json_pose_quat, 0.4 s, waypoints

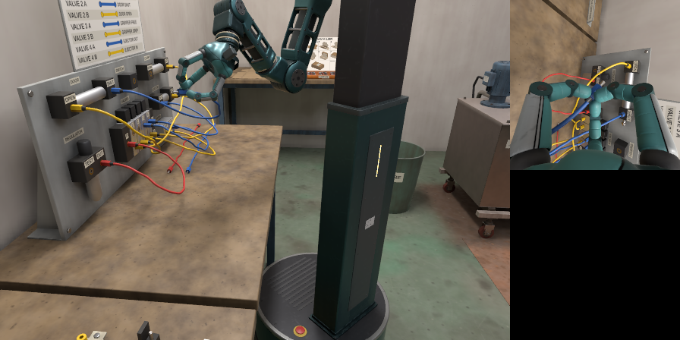R 67 483 1116, 9 83 -56, 76 30 58, 9, tips 0 -15 136, 7 4 132, -13 8 136. Base. Camera -690 864 1290, 71 -56 -42, -62 -78 -2
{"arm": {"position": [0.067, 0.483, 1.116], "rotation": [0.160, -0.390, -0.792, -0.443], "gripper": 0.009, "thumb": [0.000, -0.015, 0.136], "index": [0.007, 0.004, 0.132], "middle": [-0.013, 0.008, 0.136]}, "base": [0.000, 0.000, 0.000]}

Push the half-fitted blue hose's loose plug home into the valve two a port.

{"arm": {"position": [0.145, 0.460, 1.137], "rotation": [0.080, -0.495, -0.720, -0.480], "gripper": 0.000, "thumb": [0.000, -0.009, 0.131], "index": [0.009, 0.006, 0.134], "middle": [-0.007, -0.001, 0.130]}}
